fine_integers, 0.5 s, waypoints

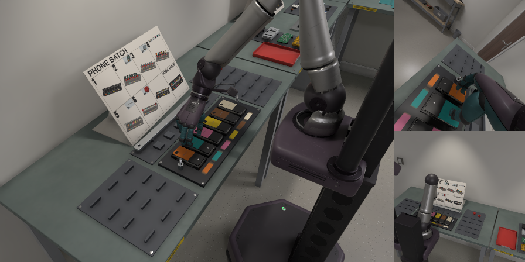R 390 208 60, 0 0 -100, 1 100 0, 47, tips 15 16 124, 24 77 125, 6 78 125, -10 41 63, -22 39 58. Camera 5 819 737, 39 -64 -67, -85 -52 0
38960,20788,5977,-178,-31402,22,4652,1509,1599,12447,2392,7735,12531,641,7766,12502,-1016,4063,6306,-2164,3925,5758

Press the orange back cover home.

38603,23641,6937,1,-31489,-3,4679,1523,1658,12449,2389,7815,12531,643,7785,12480,-1016,4063,6506,-2078,3852,5958
